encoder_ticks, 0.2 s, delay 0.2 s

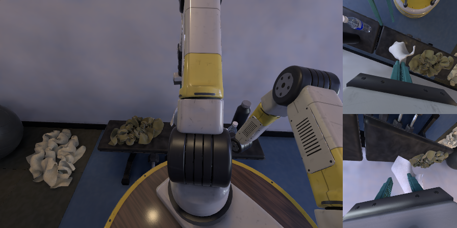R joints -39 81 0 100 -39 -48 -2, 444 375 667, 13 81 -56, -98 18 3, 49. L joints 39 40 -12 98 3 36 4, 452 556 816, 0 0 -100, -81 59 -1, 5. Camera -81 63 1404, 47 52 -71, 74 -67 0
1606,2971,2053,3191,1602,1505,2026,49,2488,2501,1912,3166,2083,2452,2093,5

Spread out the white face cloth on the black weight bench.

1603,2994,2054,3162,1575,1490,2014,49,2453,2502,1887,3173,2108,2451,2180,0
